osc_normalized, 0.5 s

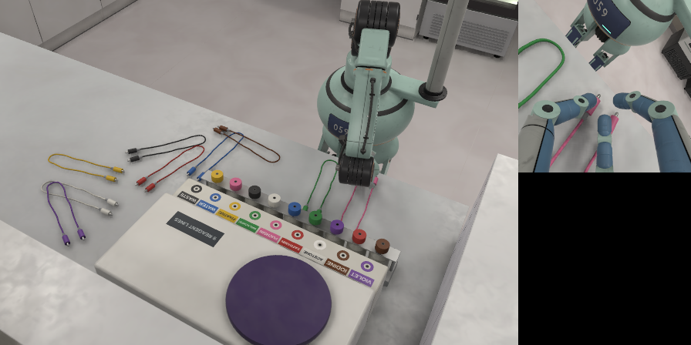R 331 142 44, -74 -12 -66, -31 93 18, 23, tips 0 -20 147, 17 10 146, -17 10 146. Base. Camera 1360 392 1027, -62 -35 -70, -50 86 1

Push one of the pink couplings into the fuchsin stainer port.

[-0.003, -0.009, 0.023, -0.380, -0.064, -0.348, 0.66, 0.000, 0.000, 0.000, 0.000, 0.000, 0.000, 0.000, 0.000, 0.000, 0.000, 0.000, 0.000]
